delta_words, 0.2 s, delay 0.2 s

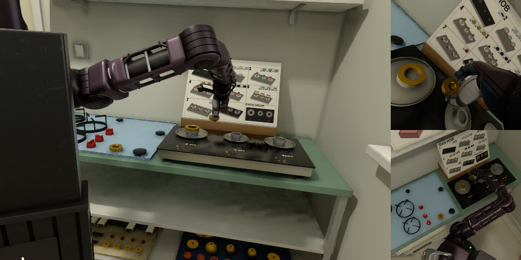R 97 271 963, -1 100 6, 9 -6 99, 34, tips 13 15 104, 20 64 105, 5 61 105, -8 36 47, -18 35 43. Base. Camera 417, 2 33 94, 100 -6 0

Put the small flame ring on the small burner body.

R right 72 down 18 near 18 tipnear 3 cw 3 close 15t501515497i499492498m500494498r500500500l501499501 B500500500
